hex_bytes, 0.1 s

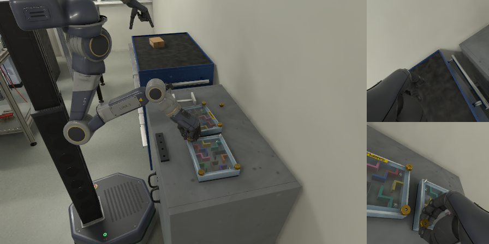R 22 593 692, 0 100 0, 99 0 -13, 9, tips 17 34 124, 26 59 125, 6 57 124, -10 43 56, -22 42 51. L -221 341 1309, 0 100 0, -94 0 -33, 71, tips 15 12 123, 15 -104 124, 6 -44 74, -10 -41 66, -21 -39 60. Base. Camera 643, 0 60 80, 100 0 0

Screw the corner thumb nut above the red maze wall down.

800800800800800800FFF800800800800800800800800800800800800800800800800800800800800800426800800800800800800800800800800800800800800800800800800
